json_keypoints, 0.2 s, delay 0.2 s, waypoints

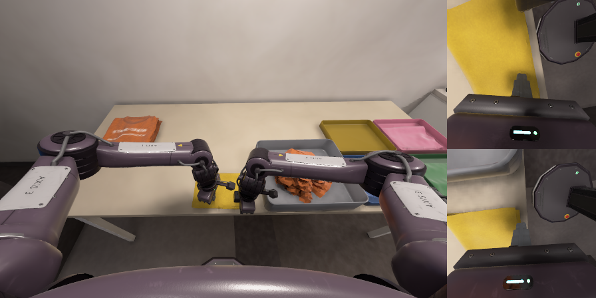R 372 -86 37, 0 7 -100, -100 -1 0, 0. L 408 38 42, 0 -6 -100, -94 34 -2, 0. Base. Head 0 50. Camera 132 -15 697, 64 1 -77, 0 -100 -1
{"right": {"points": [371.6, -94.4, 157.0, 381.5, -85.8, 37.3, 361.5, -85.9, 37.3]}, "left": {"points": [408.2, 45.7, 161.3, 398.8, 41.3, 41.3, 417.7, 34.5, 41.7]}, "base": [0.0, 0.0, 0.000], "head": [0.001, 0.874]}

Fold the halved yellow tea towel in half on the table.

{"right": {"points": [370.6, -94.2, 157.7, 380.6, -85.5, 38.1, 360.6, -85.6, 38.1]}, "left": {"points": [408.1, 45.7, 152.3, 398.7, 41.3, 32.4, 417.5, 34.6, 32.8]}, "base": [0.6, -0.1, 0.000], "head": [-0.007, 0.873]}
